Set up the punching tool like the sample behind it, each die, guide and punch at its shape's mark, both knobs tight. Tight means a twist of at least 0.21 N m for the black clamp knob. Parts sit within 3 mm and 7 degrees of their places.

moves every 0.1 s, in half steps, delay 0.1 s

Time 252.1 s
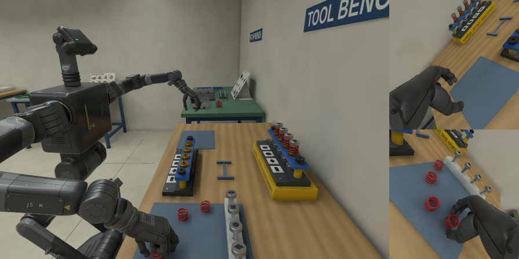C521 R470624355500600500598500522029t515524625i524569625m507568626r490541567l479540559e374553336 L492586569501600500407501537050t515486624i524420625m506420625r490460566l479461560e399547609

Rt500505499i500498499m500498499r500500499
Rt501511497i499497499m499496498r500500497l500500498
Rt501514497i499494499m499493498
Rt501512497i499494499r500500497l501500497
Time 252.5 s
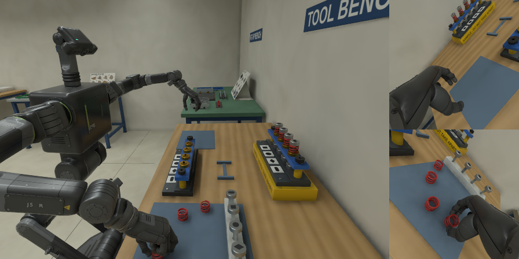C521 R470625354500600500598500522027t516526624i523568625m506568625r490540564l478540558e374553336 L492586569501600500407501537050t515486624i524420625m506420625r490460566l479461560e399547609

Rt500512497i499492498m500492498r500500497
R500496500r500500497l501501498
R500492500r500500497l500500498
R500478500t500513497l500500498
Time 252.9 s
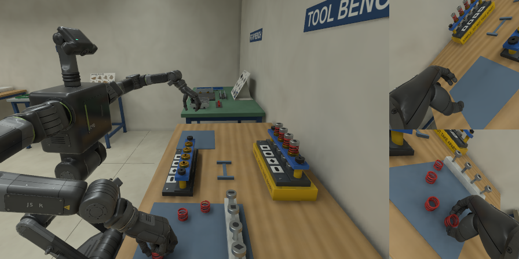C521 R470624354500600500598500522026t515526624i523567625m506567625r490540561l479540555e374553336 L492586569501600500407501537050t515486624i524420625m506420625r490460566l479461560e399547609

R500464500r500501497l500500498
R500454500
R500456500r500501497l500501498
R500470500
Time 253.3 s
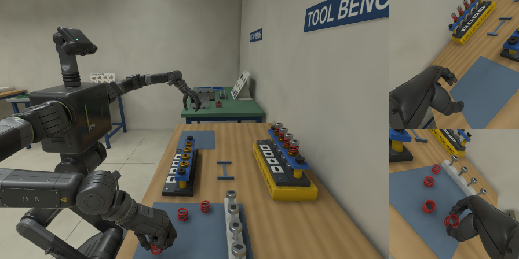C521 R470616354501600500598499522026t515526624i523567625m506567625r490541558l478541552e372553336 L492586569501600500407501537050t515486624i524420625m506420625r490460566l479461560e399547609

hold
Rr500501499l500501499
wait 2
R500472502
R501442504
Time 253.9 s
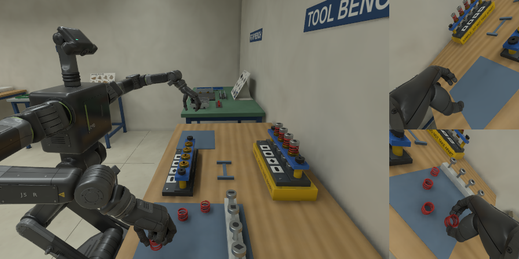C521 R470615354500600500598500522026t515526624i523567625m506567625r490542556l478542551e372553336 L492586569501600500407501537050t515486624i524420625m506420625r490460566l479461560e399547609

R505418522
R506416546
R510436577
R516462601e540480501
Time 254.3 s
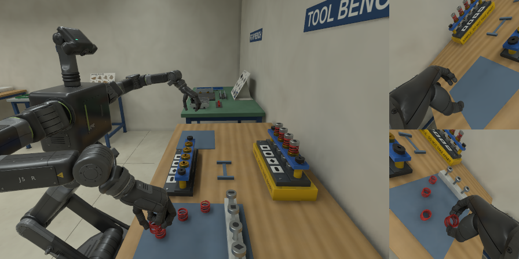C521 R471600360501600500598499522026t515526624i523567625m506567625r490542556l478542551e373551336 L492586569501600500407501537050t515486624i524420625m506420625r490460566l479461560e399547609

R517486615
R517494615e561472506 Le500498500
R516502617e568474511
R518498619e579470518
